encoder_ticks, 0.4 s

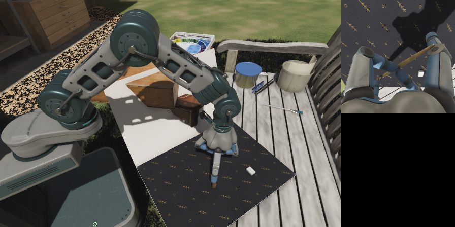R joints 20 9 48 90 0 41 13, 596 -270 92, 0 0 -100, 74 -67 0, 0, tips 0 -15 127, 97 0 156, 0 4 127, -98 0 155. Torso joints 304. Camera 290 -564 705, 30 66 -69, 88 -47 -6
2279,2149,2595,3077,2047,2520,2195,0,0,-15,127,97,0,156,0,4,127,-98,0,155,304

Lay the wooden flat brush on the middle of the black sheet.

2279,2149,2588,3080,2047,2524,2195,1,0,-12,125,97,0,156,0,2,127,-97,0,156,262
